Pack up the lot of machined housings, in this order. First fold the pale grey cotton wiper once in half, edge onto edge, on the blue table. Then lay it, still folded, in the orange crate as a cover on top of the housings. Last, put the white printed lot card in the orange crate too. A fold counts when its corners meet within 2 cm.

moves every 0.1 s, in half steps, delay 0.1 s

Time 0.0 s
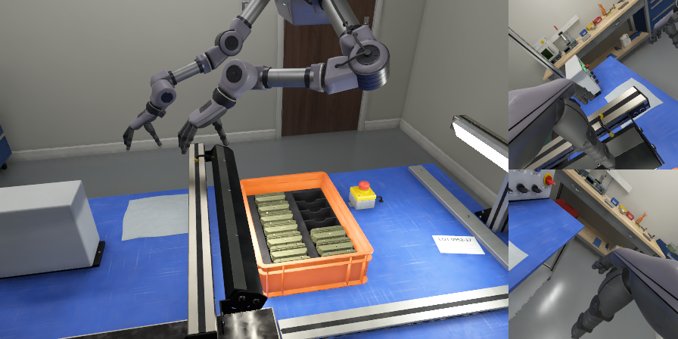C532 R391665566500600500401500484096t515488623i526605624m505606625r484606622l460602603e474584618 L464622482500600500599500516096t515512623i526395624m505394625r484394622l460398603e569565472

hold
L497490506
L492476515498498498500
L483460526498494498500m500501500r500501500
L473444540498494498500
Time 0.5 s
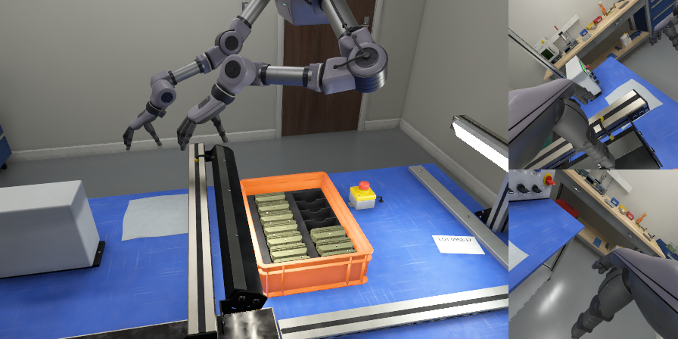C532 R391665565500600500401500484096t515488623i526605624m505606625r484606622l460602603e474584618 L463618483501600499599499517096t515512623i526395624m505394625r484394622l460398603e568567473

L456440550t500497501i500503501m500504500r500504500l501503501
L439446555500502498500t500495501m500501500r500505500l501504502
L423454561504506499500t500486503i500507502m500503500r500505500l501504502
L415460560506508499500t500499500i500503500m500503500r500501500l500499500
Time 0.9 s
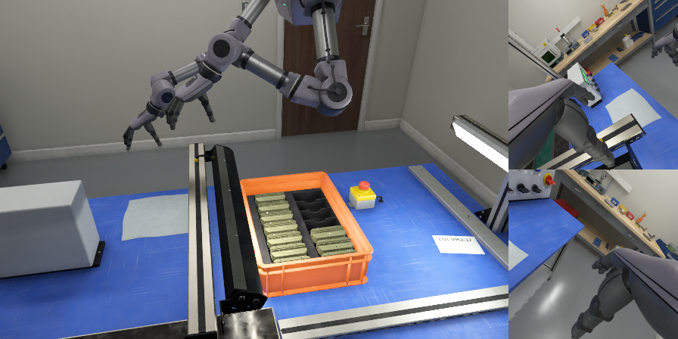C532 R391665566500600500401500484096t515488623i526605624m505606625r484606622l460602603e474584618 L452607494501600499598499518096t515508624i526397625m505396625r484399622l461401605e553592492

L411462560506508499500t500499500i500503500m500505500r500503500l500501501
L411464560506510501500t500499499i500503499m500505500r500505500l501504502
L411464560504510501500t500493500i499506500m500507500r501509500l502507503
L415464558504508501500t500491500i500504500r500505500l502508503
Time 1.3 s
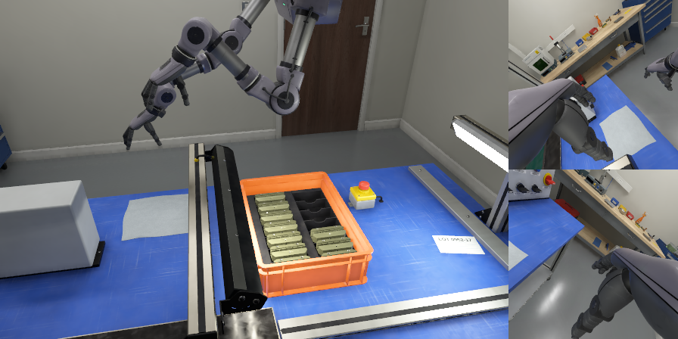C532 R391665566500600500401500484096t515488623i526605624m505606625r484606622l460602603e474584618 L434599507501600504599499512085t515503625i525403626m505402625r485403622l462404606e520603520

L411462560506508501500t500490500i499505500m500507500r501506500l502509502
L413464558506510501500t500496500i499507500m500505500r500505500l502507501
L417466556506510501500t500497500i499510500m500507500r501508500l501507501
L420466553506508503500t500497500i499510500m500505500l501505500
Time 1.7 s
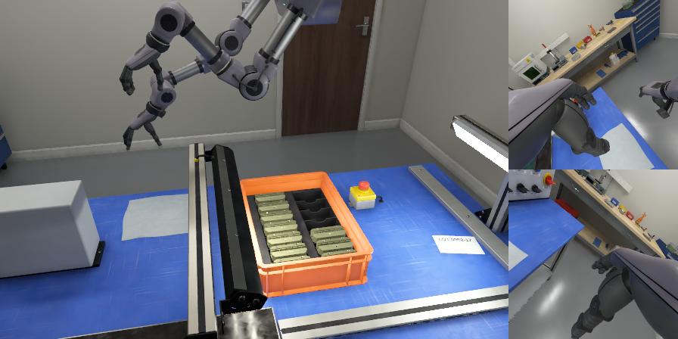C532 R391665566500600500401500484096t515488623i526605624m505606625r484606622l460602603e474584618 L415591519501600509600499505068t515494625i524411626m505410625r485411622l464415609e497596537

L435472543504506503500i500504500m500505500r500505500l501504500
L454482530502504502500t500497500i500504500m500505500r500505500
L474490518t500497500m500505500l500501500
Lt500496500m500505500r500503500
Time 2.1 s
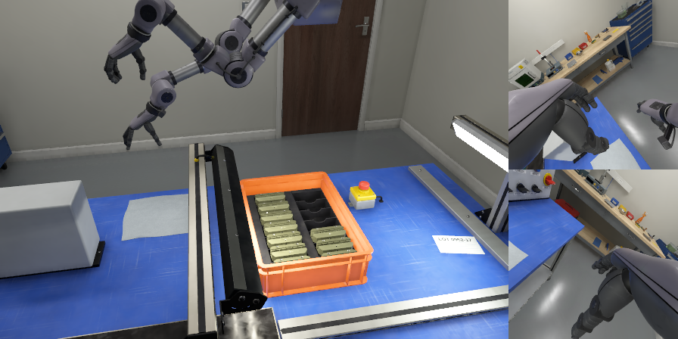C532 R391665566500600500401500484096t515488623i526605624m505606625r484606622l460602603e474584618 L404586527500599512600500501059t515491625i524418626m505416625r486418622l465420609e486588544

Lt500496500
Li500502500m500501500
L500500500t500501500i500501500
Lt500499500m500501500 B500498502
Lm500501500 B501494506
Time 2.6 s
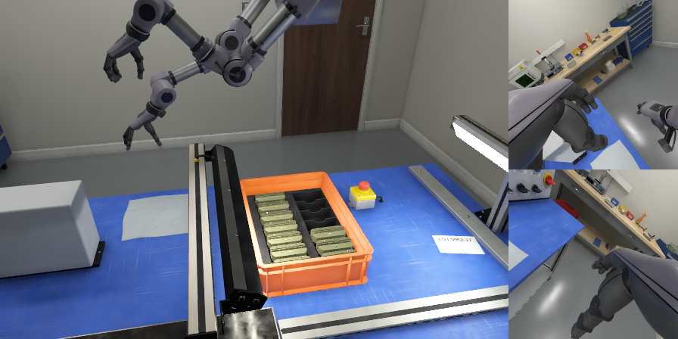C532 R391665566500600500401500484096t515488623i526605624m505606625r484606622l460602603e474584618 L403586528500599512600500501051t515487625i523421626m505420625r486420622l465420609e485587545

B502489513
B503483520
B504476527
Lm500499500 B505471532
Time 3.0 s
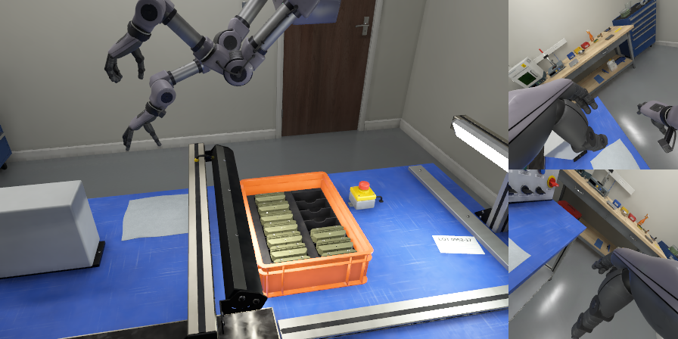C532 R391665564500600500402500480096t515488623i526605624m505606625r484606622l460602603e472584620 L404586527500599512600500505050t515486625i523421626m505421625r486420622l465420609e485587547

B506465539
B507461544
B509455552
B510451556
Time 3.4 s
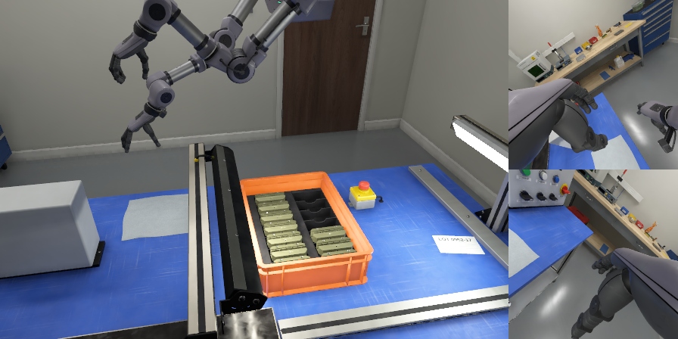C532 R391665561500600500405500470096t515488623i526605624m505606625r484606622l460602603e465584625 L408586526498599511599500516050t515486625i523421626m505420625r486420622l465420609e487587555

B511446562
B511442565
B512439569
B513435573
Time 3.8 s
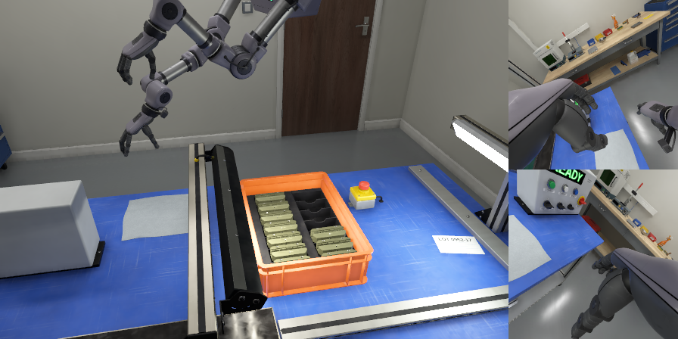C532 R391665556500600500411500454096t515488623i526605624m505606625r484606622l460602603e453584632 L414586524496599511595500533050t515486625i523421626m505420625r486420622l465420609e487587566

B514434575
B515431579
B516429581
B517427584
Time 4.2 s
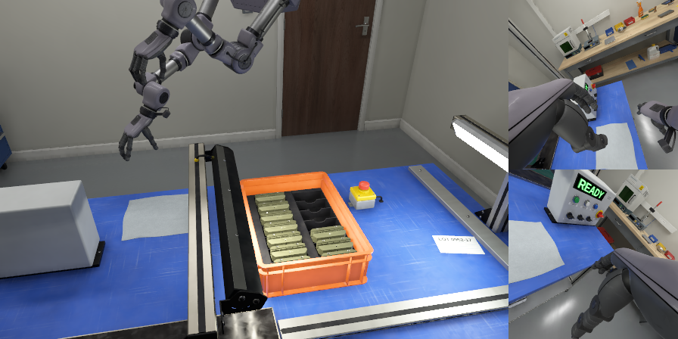C532 R393666550500600500424500435096t515488623i526605624m505606625r484606622l460602603e436584637 L422586524494599510585500553050t515486625i523421626m505420625r486420622l465420609e484587581

B517425585
B516427583
B516426585
B516426585
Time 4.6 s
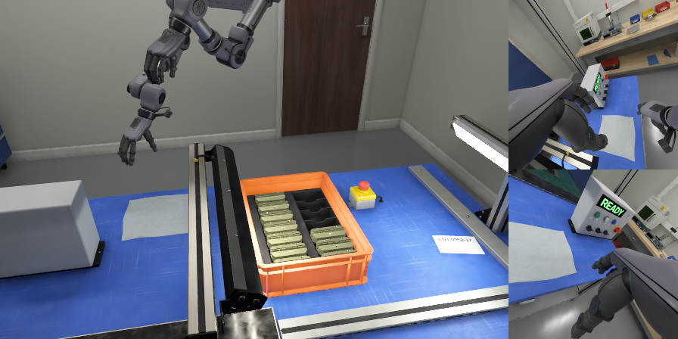C532 R396665543500600500442500418096t515488623i526605624m505606625r484606622l460602603e417584639 L431586525491599508570500572050t515486625i523421626m505420625r486420622l465420609e477587596

B516428582
B516429581
B515430580
B514432577
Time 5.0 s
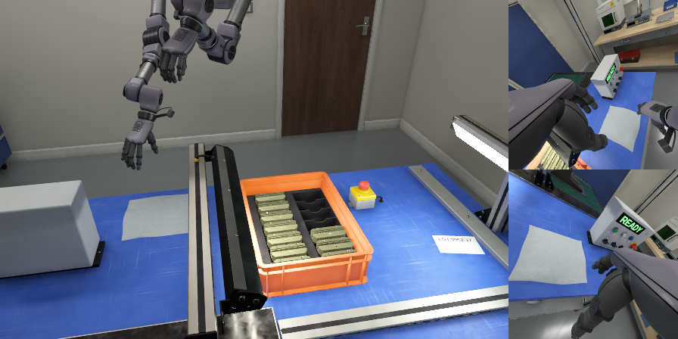C532 R401665538500600500464500407096t515488623i526605624m505606625r484606622l460602603e398584636 L439586529490599506550500587050t515486625i523421626m505420625r486420622l465420609e466587608

B514436573
B513440569
B512443565
B511446562
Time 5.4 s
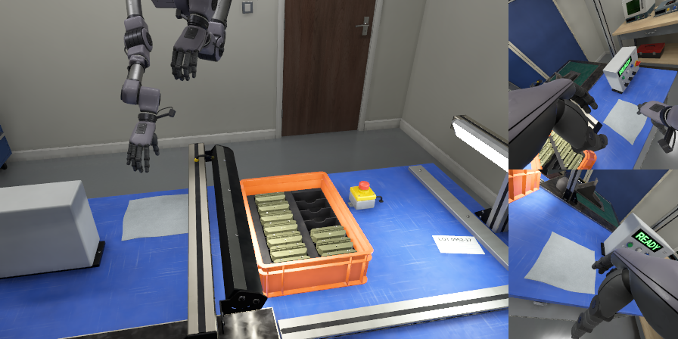C532 R406665534500600500485500401096t515488623i526605624m505606625r484606622l460602603e382584629 L445586534489599503530500595050t515486625i523421626m505420625r486420622l465420609e455587617

B509450556
B508456550
B507460546
B507465540
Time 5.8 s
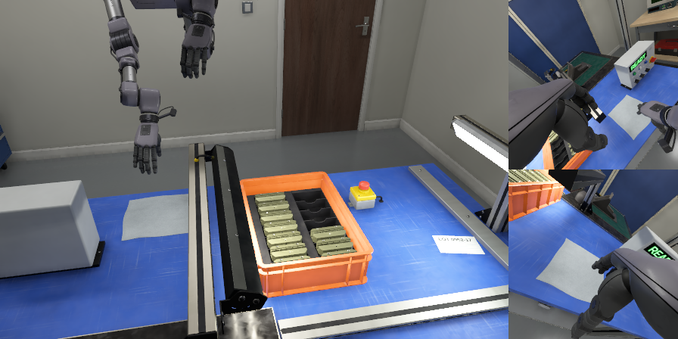C532 R411665532500600500502500400096t515488623i526605624m505606625r484606622l460602603e371584621 L449586538488599502513500599050t515486625i523421626m505420625r486420622l465420609e444587622

B505470534
B504475528
B503482521
B502487515
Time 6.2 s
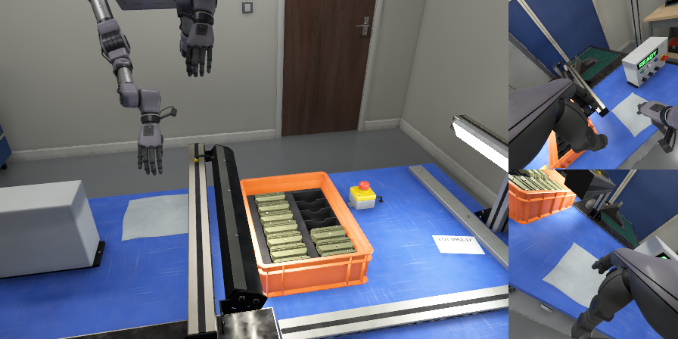C532 R414665531500600500513500401096t515488623i526605624m505606625r484606622l460602603e365584616 L452586541488599500503500600050t515486625i523421626m505420625r486420622l465420609e438587624

B501493508
hold
hold
hold
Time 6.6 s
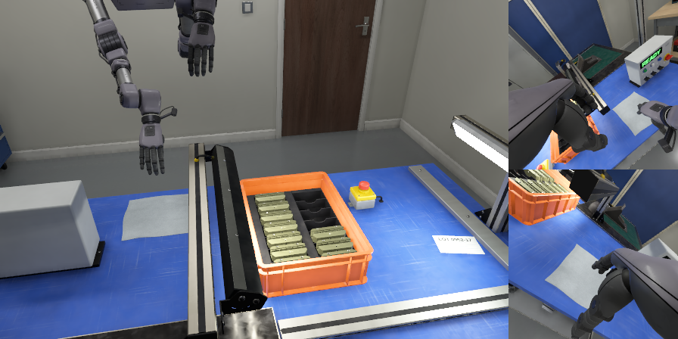C532 R415665531500600500515500401096t515488623i526605624m505606625r484606622l460602603e363584614 L452586542488599500500500600050t515486625i523421626m505420625r486420622l465420609e436587625

hold
E498500
E483498
E455495
E421492
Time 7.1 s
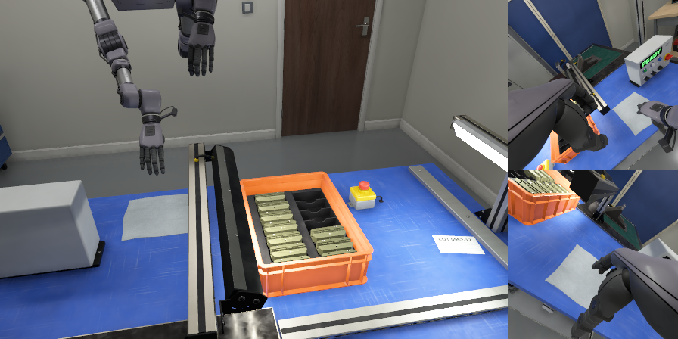C532 R415665531500600500515500401096t515488623i526605624m505606625r484606622l460602603e363584614 L452586542488599500500500600050t515486625i523421626m505420625r486420622l465420609e436587625

E390489
E369487
E362486
E370486
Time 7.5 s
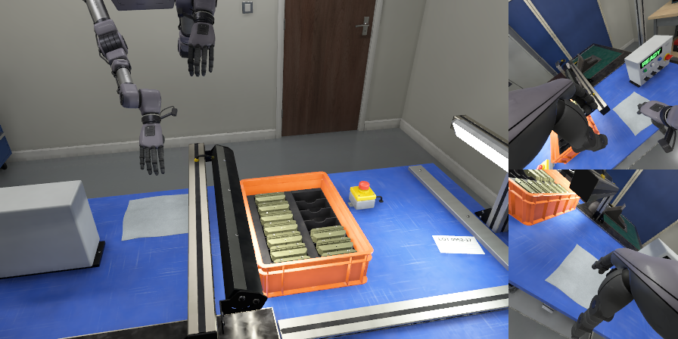C532 R415665531500600500515500401096t515488623i526605624m505606625r484606622l460602603e363584614 L452586542488599500500500600050t515486625i523421626m505420625r486420622l465420609e436587625

E392489
E425492
hold
hold
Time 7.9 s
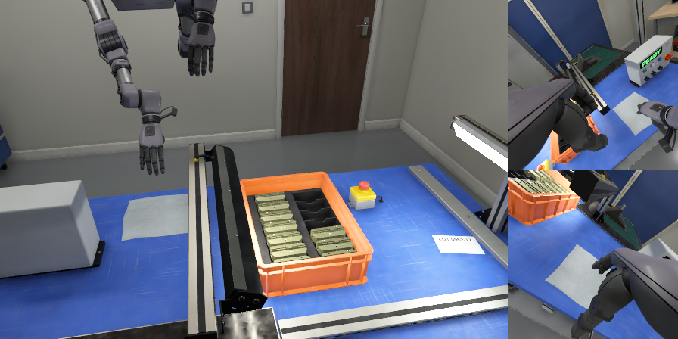C532 R415665531500600500515500401096t515488623i526605624m505606625r484606622l460602603e363584614 L452586542488599500500500600050t515486625i523421626m505420625r486420622l465420609e436587625

hold
hold
hold
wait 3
R499500497498502499500
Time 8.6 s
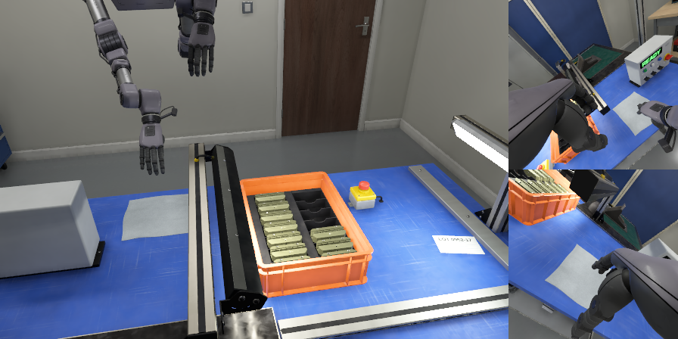C532 R415665531500600500515500401096t515488623i526605624m505606625r484606622l460602603e363584614 L452586542488599500500500600050t515486625i523421626m505420625r486420622l465420609e436587625

R494500495496506498500
R489502490493508496500
R486504487492512494500
R484502483488516492500
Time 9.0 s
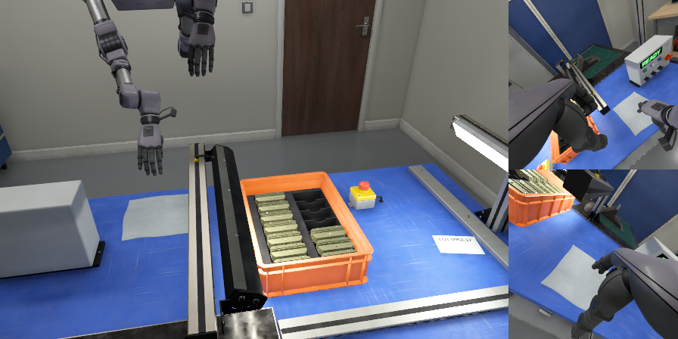C532 R413666529502600496511496401096t515488623i526605624m505606625r484606622l460602603e363585615 L452586542488599500500500600050t515486625i523421626m505420625r486420622l465420609e436587625

R479500479485518490500
R475500479484520488500
R473500478481520484500
R472496475478520480500
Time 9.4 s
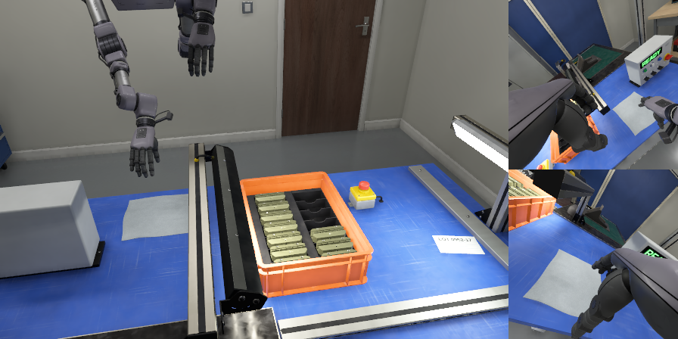C532 R409666525509599485497485401096t515488623i526605624m505606625r484606622l460602603e361587617 L452586542488599500500500600050t515486625i523421626m505420625r486420622l465420609e436587625

R469496476477522478500
R468492475476520477500
R469488478473518473500
R469486482473516469500
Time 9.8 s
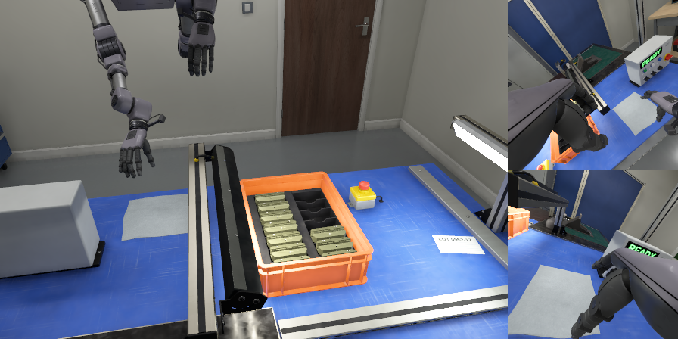C532 R403664518521592466478471407096t515488623i526605624m505606625r484606622l460602603e358591620 L452586542488599500500500600050t515486625i523421626m505420625r486420622l465420609e436587625

R470484488475512465500
R472478489474508463500
R476470490476502459500
R487452489475492456500
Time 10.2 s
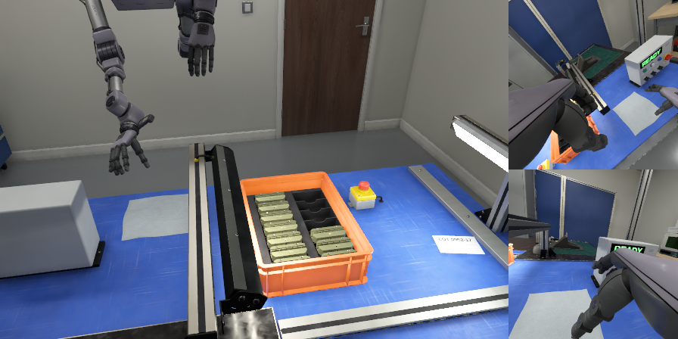C532 R398659515540576448463462415096t515488623i526605624m505606625r484606622l460602603e354595625 L452586542488599500500500600050t515486625i523421626m505420625r486420622l465420609e436587625

R498426486473482451500e478516518
R513396486472466448500e478510509
R527370491472450453500e477504498
R531362500476440466500
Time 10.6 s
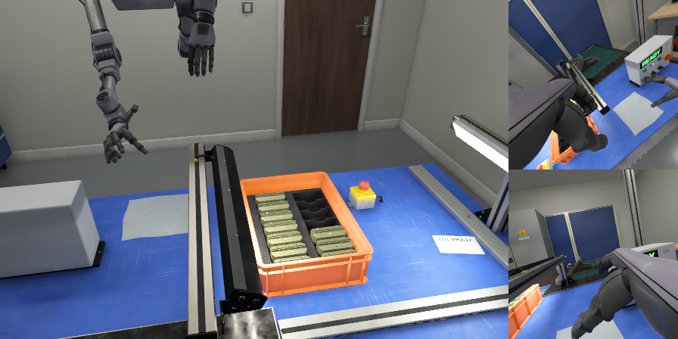C532 R400641512572545447465458416096t515488623i526605624m505606625r484606622l460602603e350598629 L452586542488599500500500600050t515486625i523421626m505420625r486420622l465420609e436587625

R531368513481436484500
R528384525481436506500
R517402528481440529500
R502428523485452544500
